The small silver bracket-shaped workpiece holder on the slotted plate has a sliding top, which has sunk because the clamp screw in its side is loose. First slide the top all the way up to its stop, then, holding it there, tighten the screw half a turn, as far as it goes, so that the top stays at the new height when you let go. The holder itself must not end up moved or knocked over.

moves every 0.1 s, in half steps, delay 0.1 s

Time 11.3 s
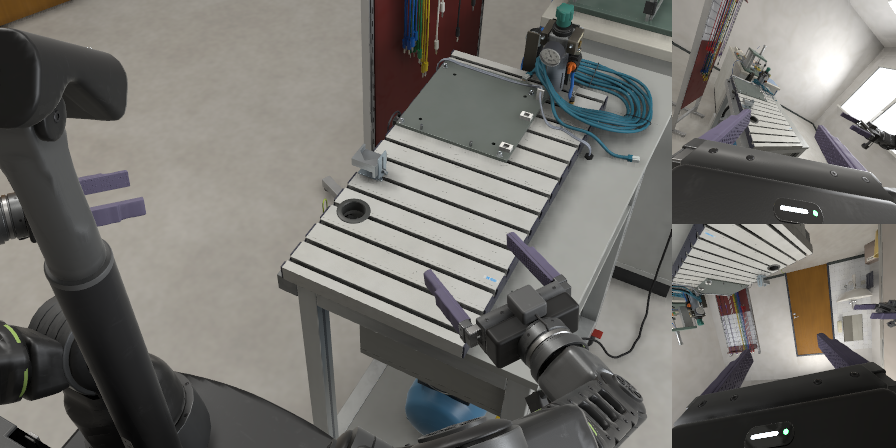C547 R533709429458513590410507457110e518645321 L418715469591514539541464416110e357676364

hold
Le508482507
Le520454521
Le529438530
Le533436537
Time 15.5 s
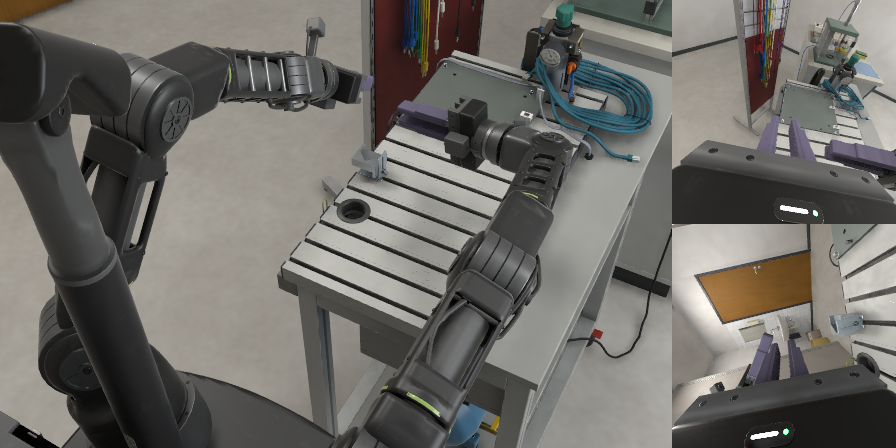C547 R517737534420512559510599492016e538706419 L500731549541558570586500449020e438648436

hold
hold
R501496497
hold
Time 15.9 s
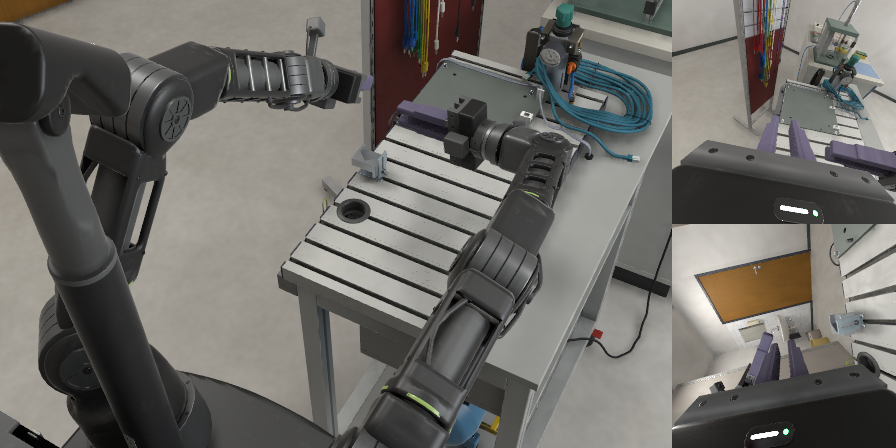C547 R517737534420512559510599492016e539705418 L500731549541558570586500449020e438648436

R498500496
R498506496e496516502 L499506498e508512498
R498518496e496530502 L499520498e508524498
R498532496e498542501 L501534497e504536500
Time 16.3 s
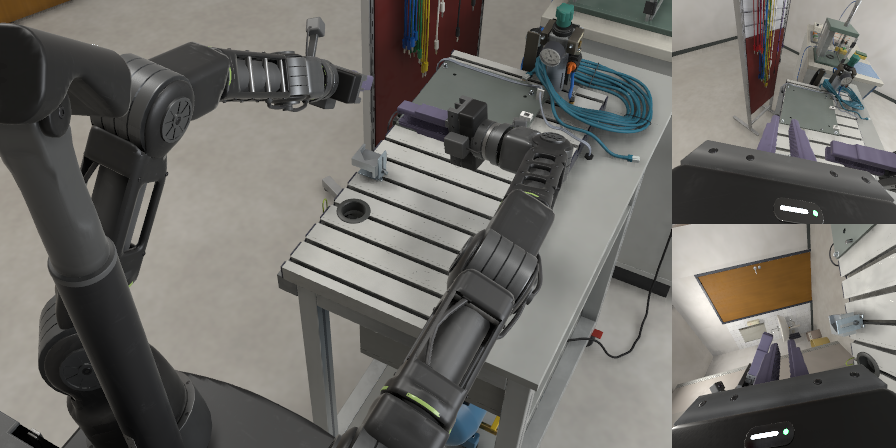C547 R517737534420512559510599492016e538706419 L500731549541558570586500449020e439649435

R499542498e499552503 L497544499e509544500
R499550498e497556504 L498550496e515548499
R498548496e499552503 L500548496e511546499
R498540496e498548501 L499540498e503544501
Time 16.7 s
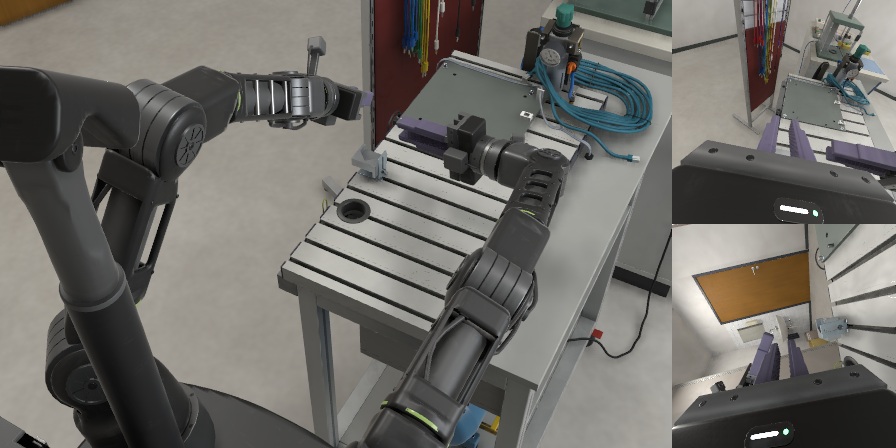C547 R517747534420513559510599492016e538716419 L500741549541558570586500449020e441658435

R498538496e498548501 L497540499e499544503
R498538496e498548501 L499540498e499544503
R498542496e498550501 L498542496e501544502
R498540496e498548501 L498540496e499544503
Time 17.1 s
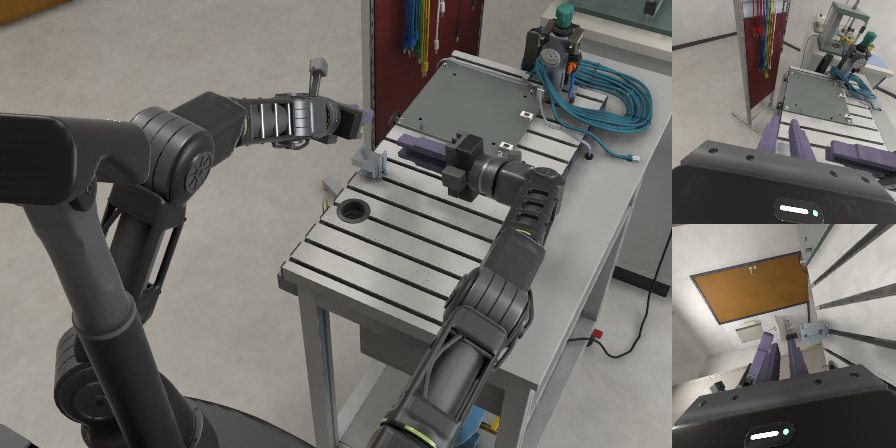C547 R517757534420512559510599492016e538726419 L500751549541558570586500449020e442668434

R499538498e498548501 L499540498e497544504
R499530498e500542500 L499532498e488540507
R498520496e500530500 L499520498e483528507
R498506496 Le491512505
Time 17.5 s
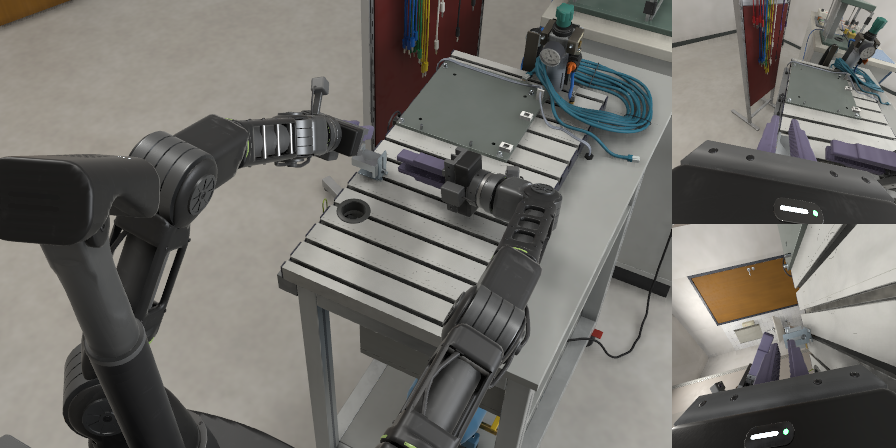C547 R517765534420512559510599492016e538735419 L500760549541558570586500449020e441677435

Le499502503
Le502500504
Le502502504
Le502502504
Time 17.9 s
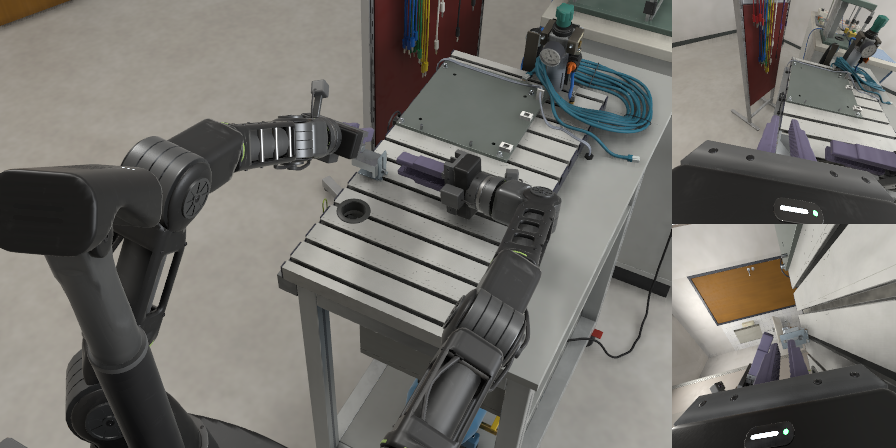C547 R517766534420512559510599492016e538735419 L500760549541558570586500449020e439678435

Le501502502
Le501502502
R498498496504500498500 L499500498
R498498496513498491500 L501504502
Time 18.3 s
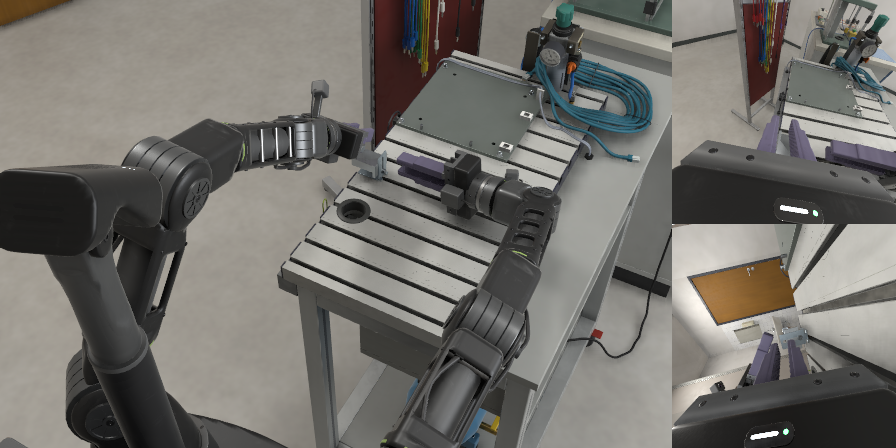C547 R517766534420512559510599492016e538736419 L500761549541558570586500449020e439678435

R499498498523496483500 L504512507
R499498498533494476500 L505522509502500499500
R499498498537494472500 L504526507
R500500496539494471500 L503524501
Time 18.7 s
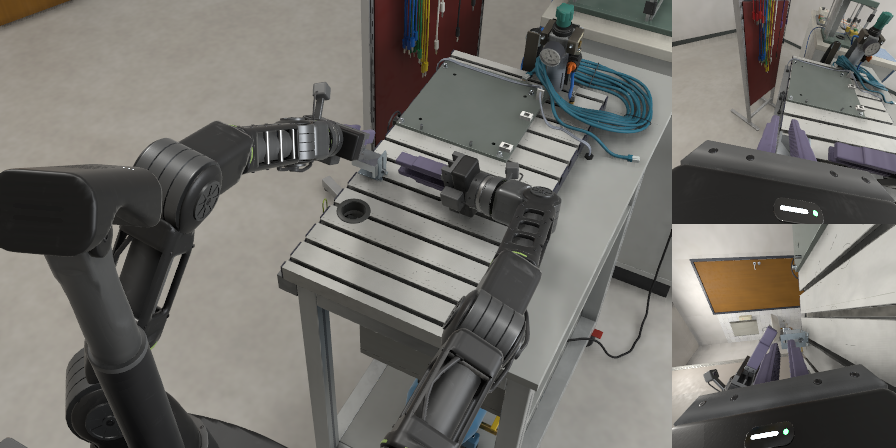C547 R517766534420512559524596513016e538736419 L501765550542557571586500449020e447682435

R498498496538494473500 L498520501
R499498498531494477500 L500514500
R499500498522496482500 L501506497
R498500496511498492500 L499500498
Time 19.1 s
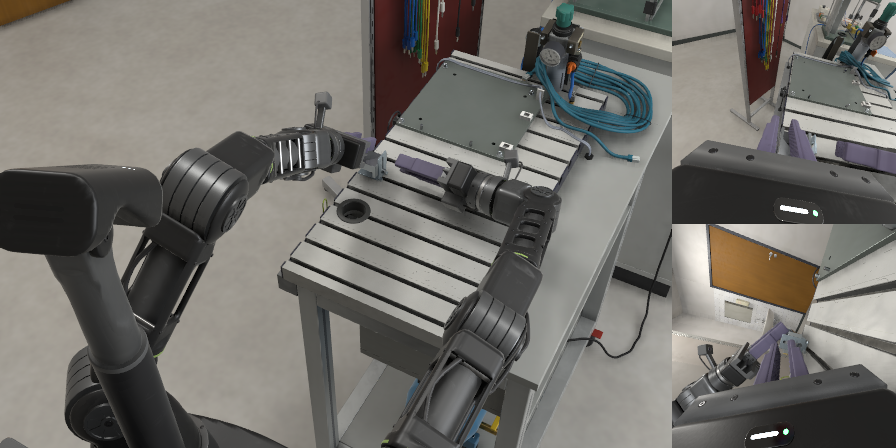C547 R517766534420512558539585536016e539737419 L501768551542557571586500449020e450684435

R498498496504500498500
L499500498
L499500498500500500481
hold
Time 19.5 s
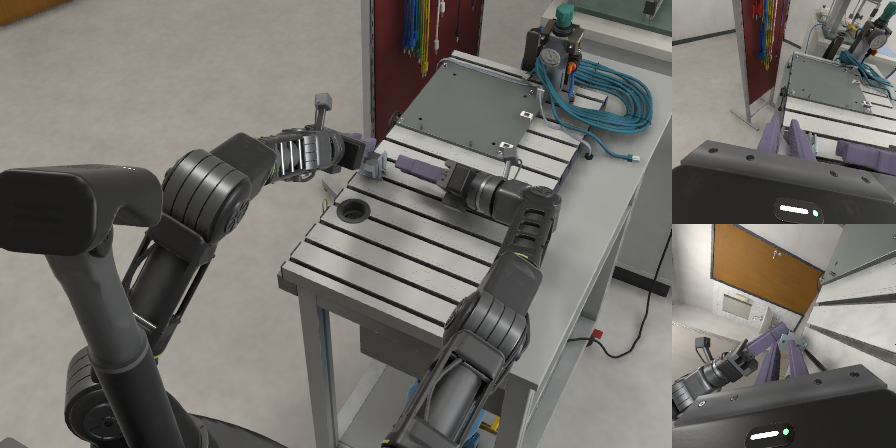C547 R517766534420513559542581541016e539737418 L501769551542557571586500449020e451684435

L499498498
hold
hold
hold
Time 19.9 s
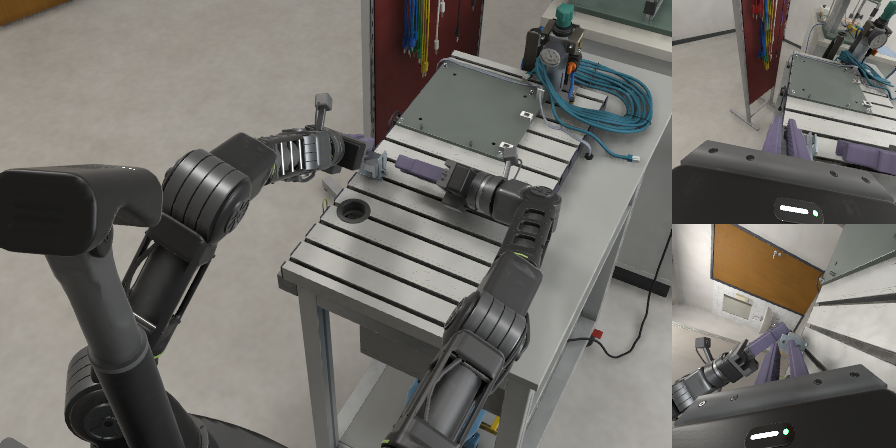C547 R517766534420513559542581540016e539737418 L501769551542557571586500449006e451684435

hold
hold
L499496498
R495498498 L499492498
R489500501 L499486498
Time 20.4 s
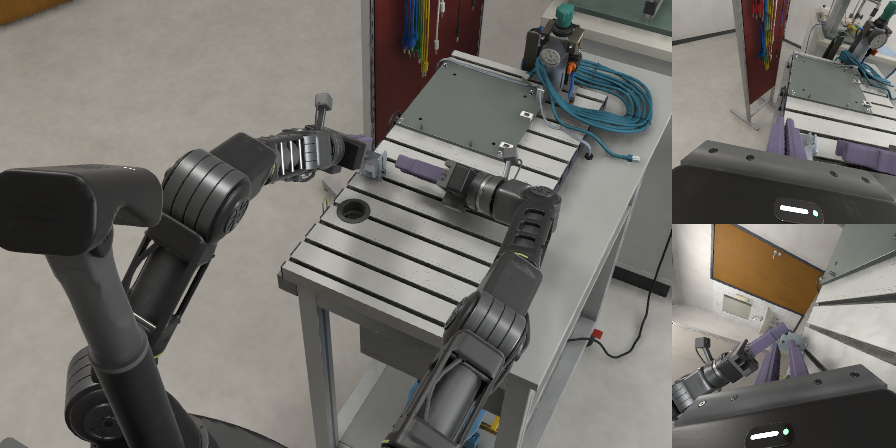C547 R517767534420513559542581540016e539737418 L501769551542557571586500449004e451684435

R485500506 L498478496
R483500507 L498474496
R483500507 L499472498
R483500507 L499474498
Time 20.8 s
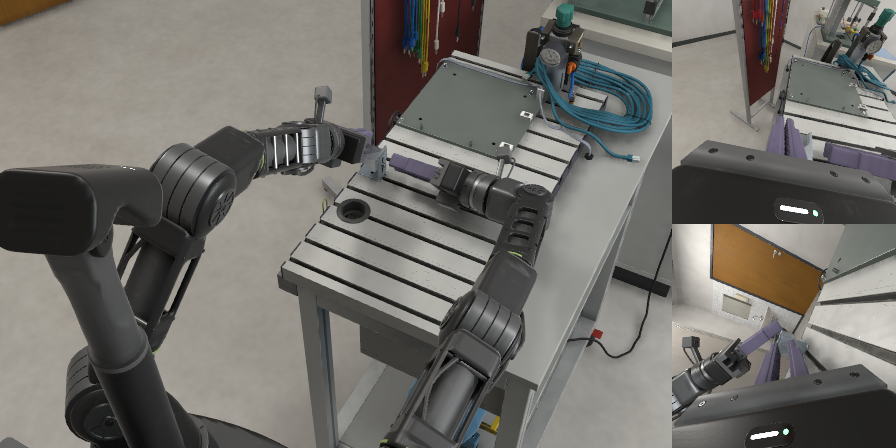C547 R514767536420513559542581540016e537737419 L501764551541557571586500449004e446682435

R486500503 L499480498
R493500499 L499488498
R497498499 L499494498
hold
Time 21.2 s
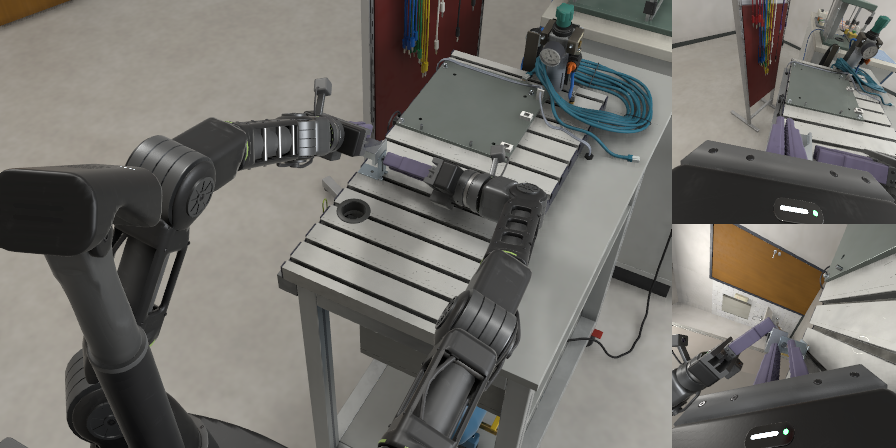C547 R512767537420513559542581540016e536738420 L502761551542557571586500449004e440679437

hold
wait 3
L499498494
hold
hold
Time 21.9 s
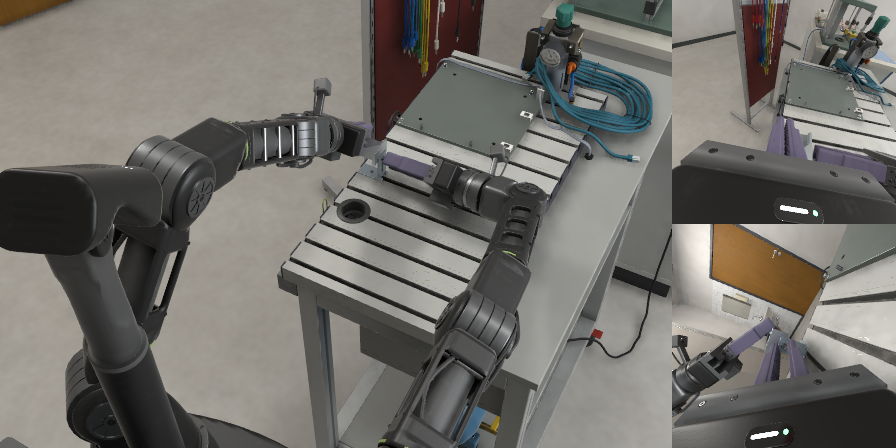C547 R512767537420513559542581540016e536738420 L501761551542557571586500449004e440679436

hold
R495500498
R491500500
R489498501
R491498500500502500500
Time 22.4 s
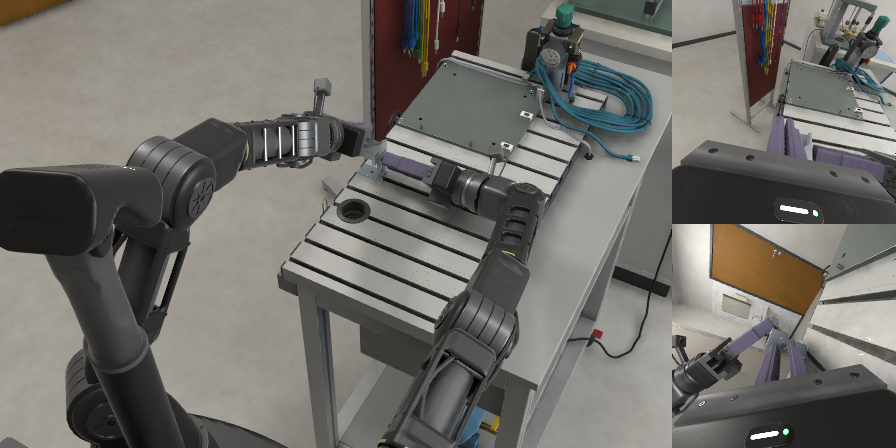C547 R511768537420513558542581540016e535738421 L501761551542557571586500449004e440679436

R494500501
R496498500
R496498497
hold
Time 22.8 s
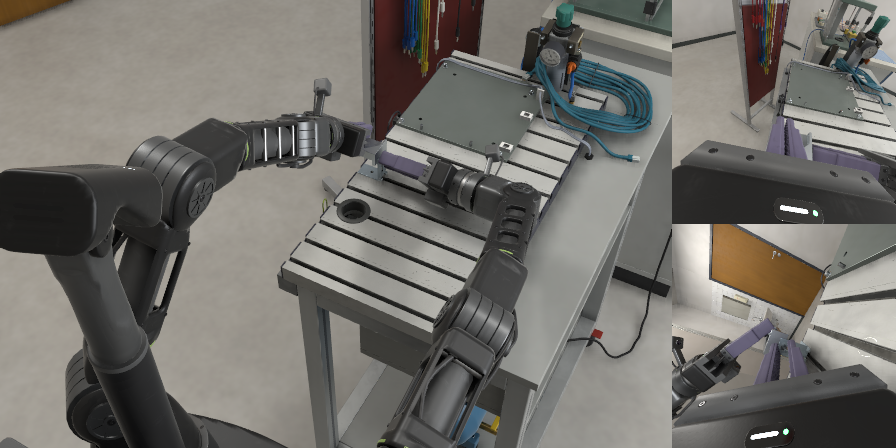C547 R510768538420513559543581540016e535738421 L501761551542557571586500449004e440679436

hold
R499498498500500500485
hold
hold
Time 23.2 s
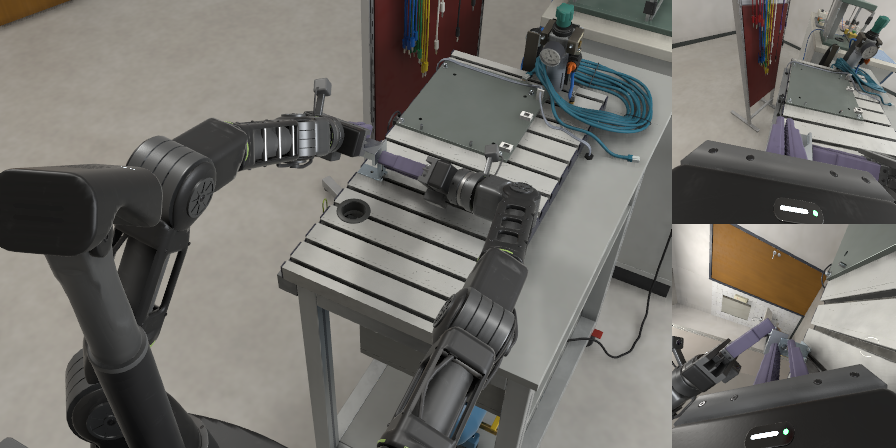C547 R509768538420513559543581540016e535737421 L501761551542557571586500449004e440679436

hold
hold
R498498496
R498498496499500503500
R498498496484502513500
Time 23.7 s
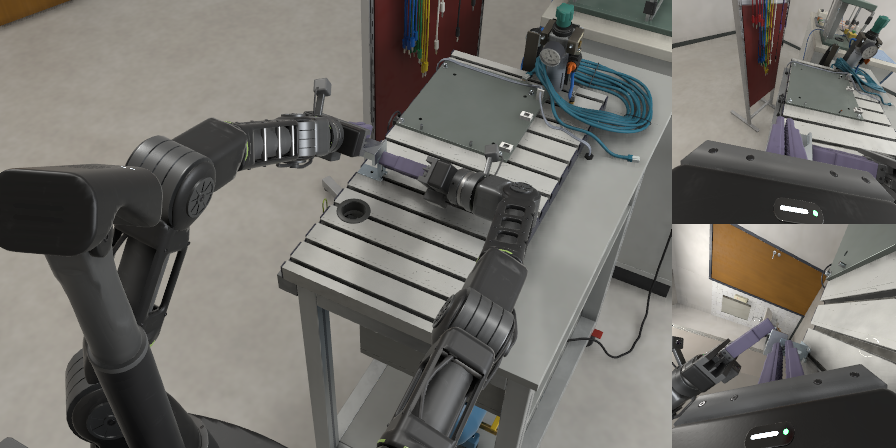C547 R509768538420513559543581540008e535738421 L501761551542557571586500449004e440679436

R498498496464506526500
R498498496443510541500
R498498496429512553500 L499498498502498499500
R499498498422512559500
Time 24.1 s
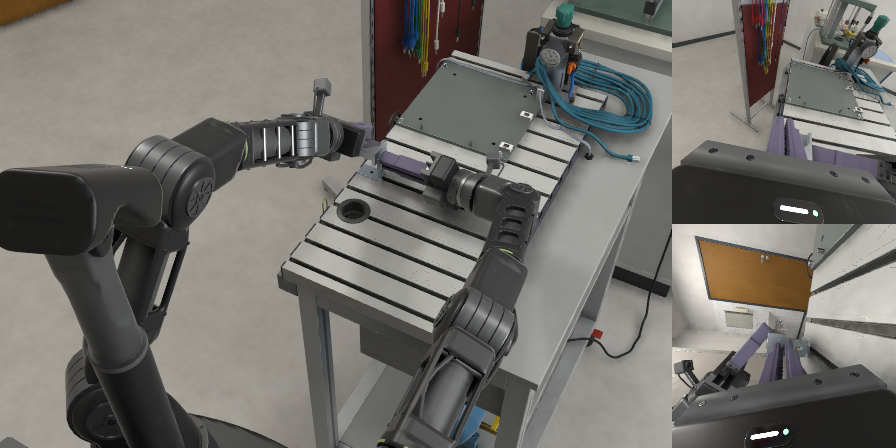C547 R509768538420513559526595515008e535737420 L501761550542557570586500449004e440679436

R499496498421512560500
R498496496421512560500
R498496496421512560500
R498498496421512560500
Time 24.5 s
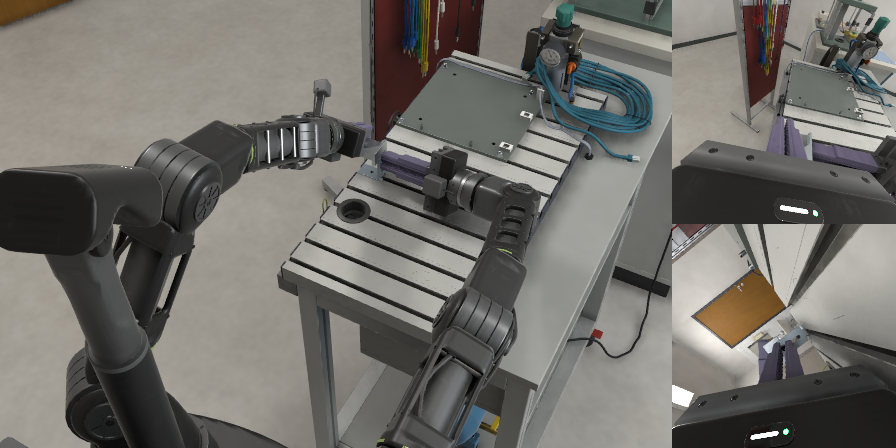C547 R510768538420512559481588456008e535737421 L501761551541557571586500450004e442679435

R499498498420512558500
R499498498420512558500
R497498499421514560500
R499498498421514560500e492498502
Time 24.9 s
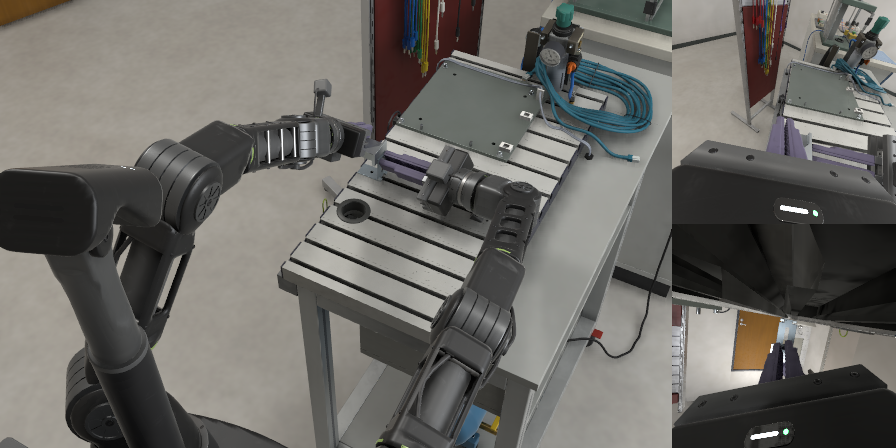C547 R509768538420513559447530421007e534738421 L501761551541557571586500450004e442680435

R499496498421514560500
R497498499420514558500
R498496496421512560500
R498496496421512560500
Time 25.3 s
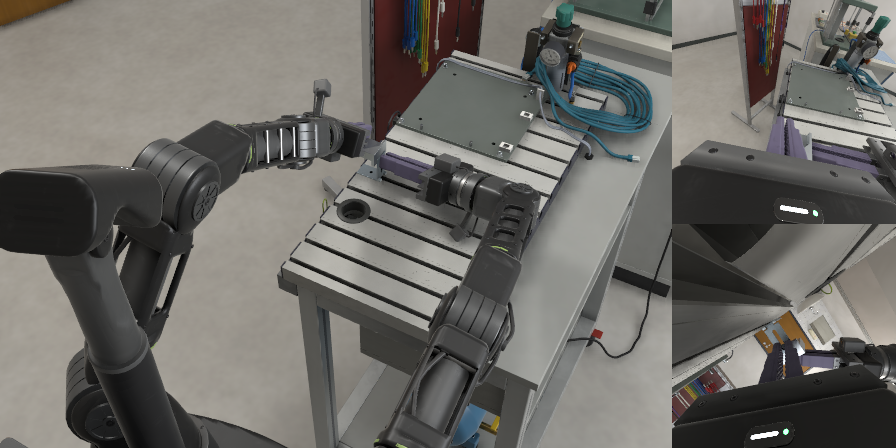C547 R509768538420513559442456432007e534737421 L501761551541557571586500450004e442680435

R497498499419512561500
R497500499418514559500
R499500498423512556500
R496498497438510546500
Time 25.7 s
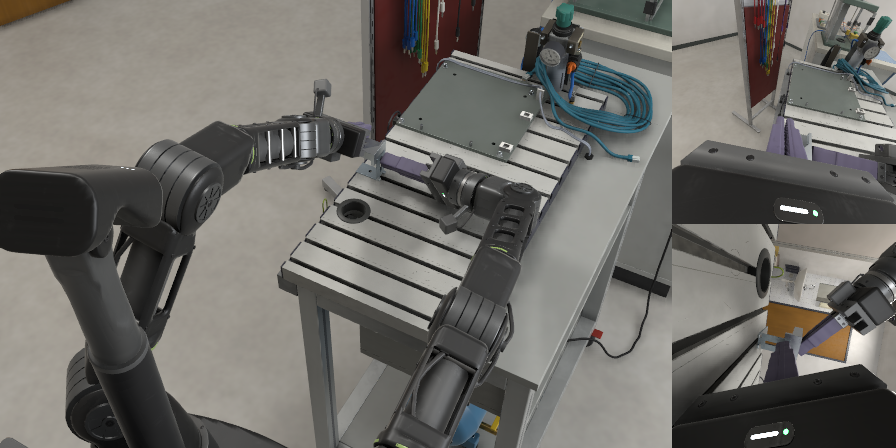C547 R510768538420512559471406481000e534737421 L501761551541557572587501450004e443680435

R497500499454508533500
R497498499475504517500
hold
R496498497
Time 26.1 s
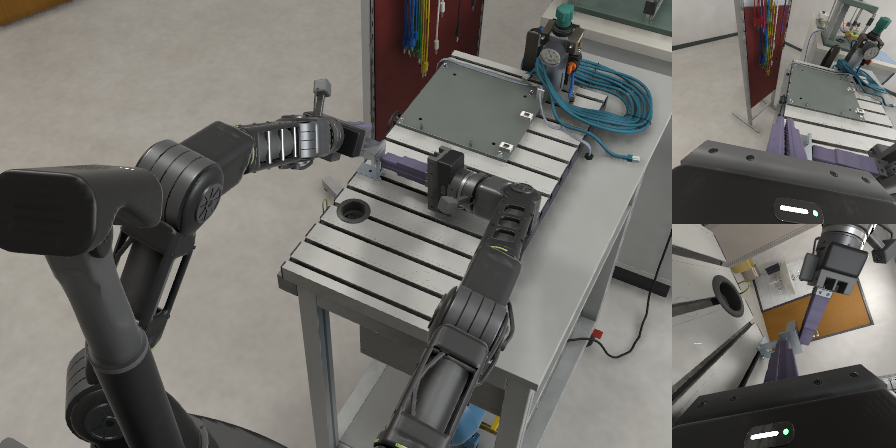C547 R510768538420512559497401517000e534737421 L501761551541557572587501450004e443680435

hold
hold
R502498495502500499516
R505496493505500497500
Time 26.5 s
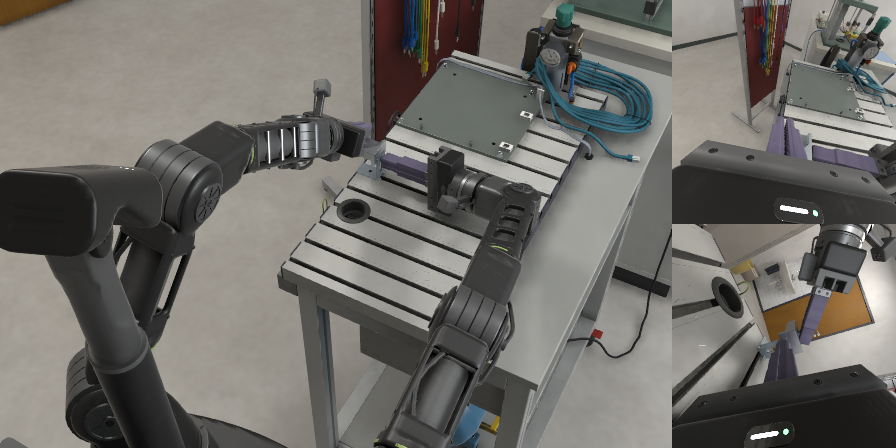C547 R510768538420513559497402517000e534737421 L501761551541557572587501450004e443680435

R503496494519498485500
R501498497537494472500
R499498498559490458500
R500498496575488445500
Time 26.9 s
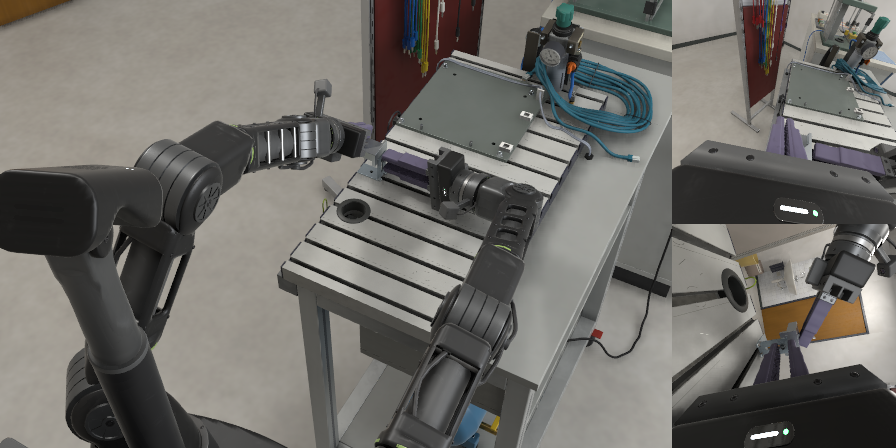C547 R510767537420513559486401502016e534736421 L501761551541557571586500450004e442680435

R500498496581488439500
R501498497583488438500e496502502
R499498498583488438500
R496498497583486438500
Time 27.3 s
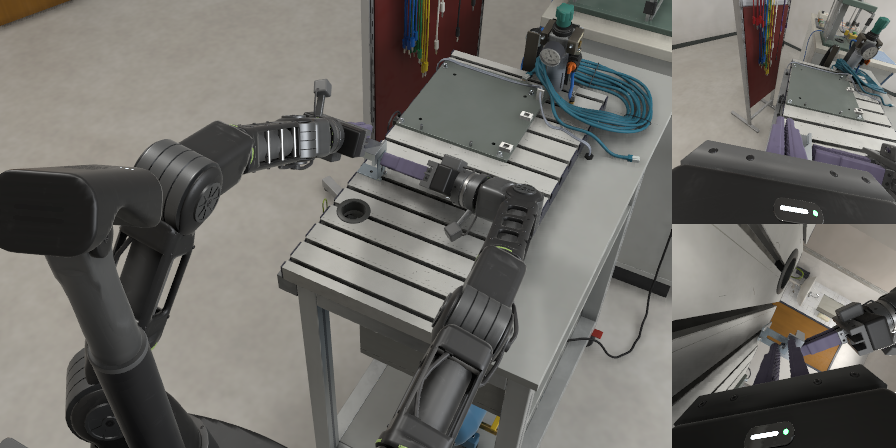C547 R511768537421513559450432447016e535736421 L501761551541557571586500450004e442680435

R498498496583486438500
R500498496582488441500
R501498497582488441500
R499498498583488438500
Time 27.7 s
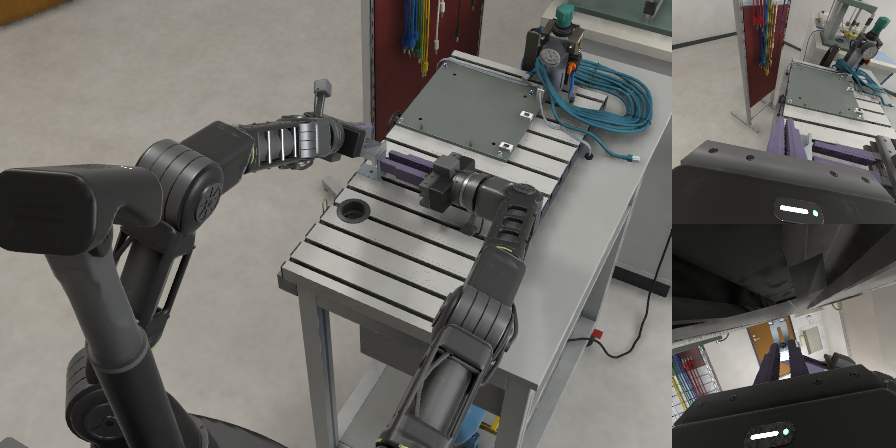C547 R510767537420512559441504420016e535736420 L501761551541557571586500450004e443680435

R498498496583488438500
R498496496583486438500
R498498496583486438500
R498498496578488441500e497502504
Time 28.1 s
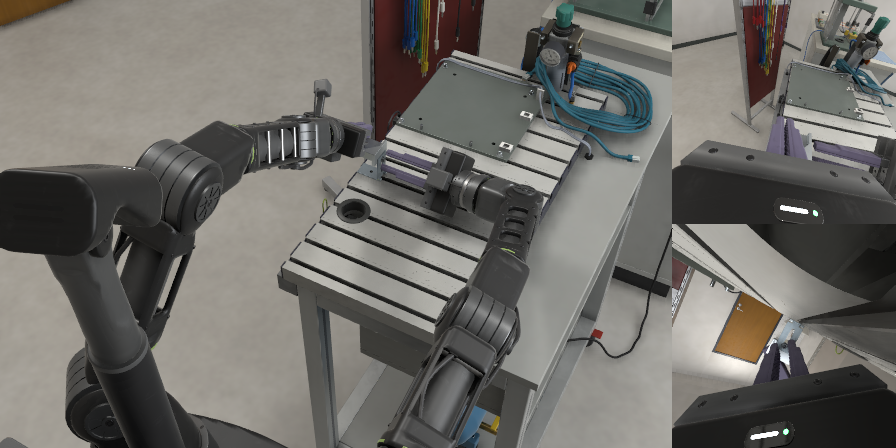C547 R510767537420512559467574441016e536737420 L501761551541557571586500450004e443680435

R501498497563492453500
R498498496548494466500
R498498496525496483500
R498496496508498494500
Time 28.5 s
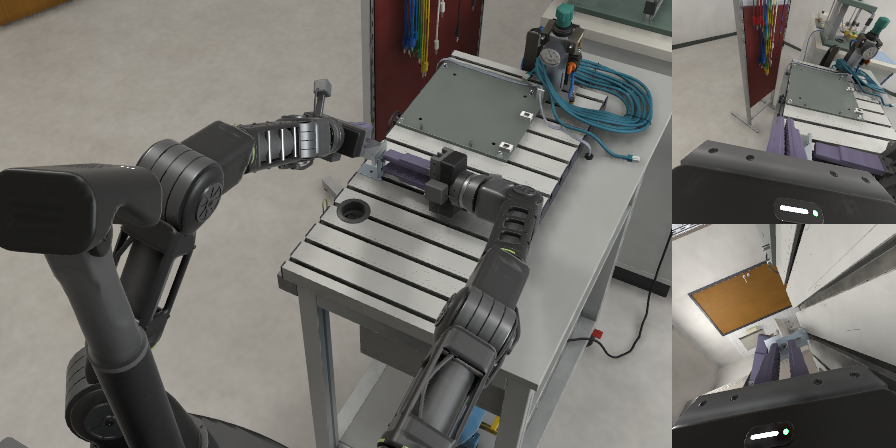C547 R510768537421512560502599484016e536736420 L501761551541557571586500450004e443680435

hold
R499498498
hold
hold
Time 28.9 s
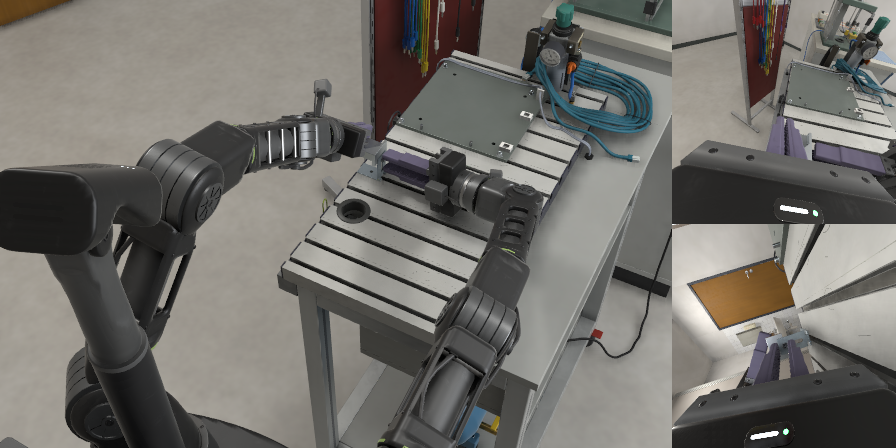C547 R510767537420512559505599487016e536736420 L501761551541557571586500450004e443680435

R496498497487502509497
R495500498475504517500 L498496496
R494500501472504519507
R494498501473504521500 L499496498
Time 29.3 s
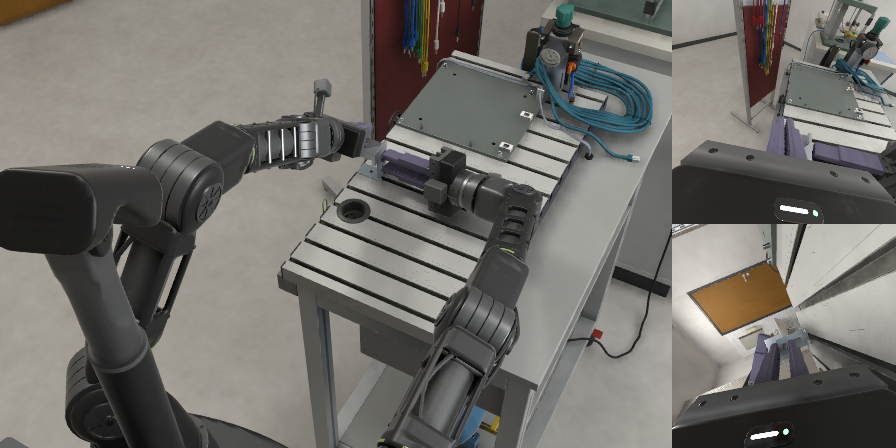C547 R510768537421512559499598478016e536736420 L501761551541557571587500450004e443679435

R494498501471504522500
R496498500474504518500
R496498497483502511500
hold
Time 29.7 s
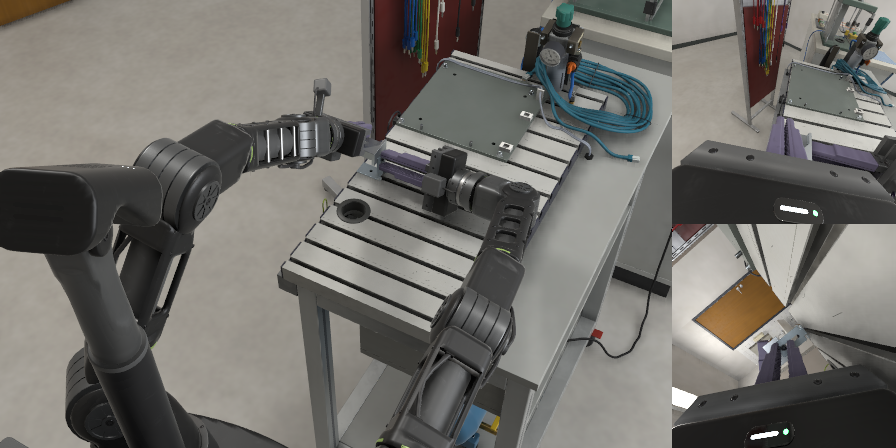C547 R509768538420513559483589458013e534737421 L501760551541557571587500450004e442679435

R501500497
R501500497502500499487
hold
hold
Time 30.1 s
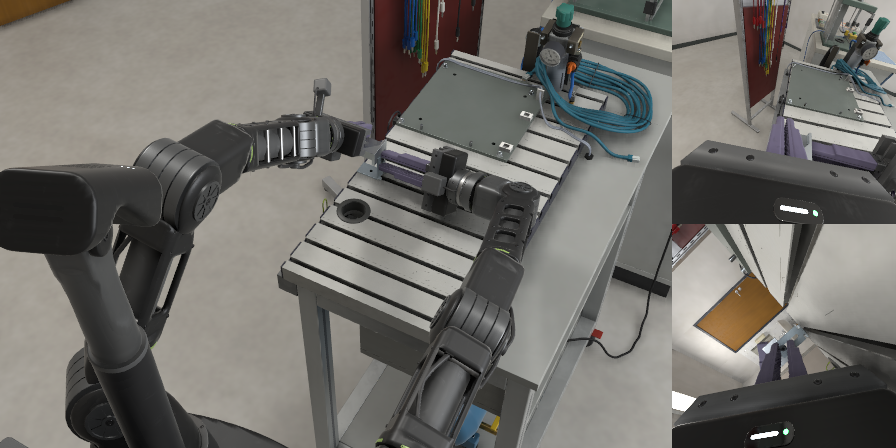C547 R509768538420513559481588455013e534738421 L501760551541557571587500450004e442679435

hold
R498498496
hold
R498498496497502504500
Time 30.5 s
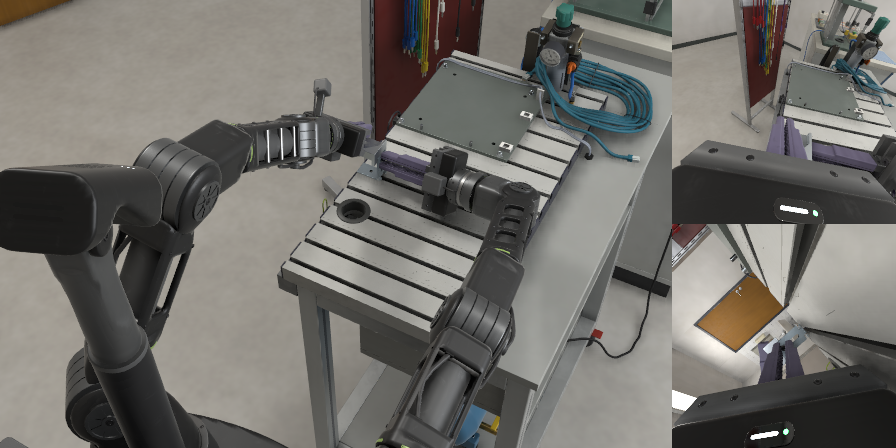C547 R509768538420513559481588456008e534738421 L501761551541557571586500450004e442679435

R498498496486502512500
R498498496472504519500
R498498496456506532500
R498498496444508540500
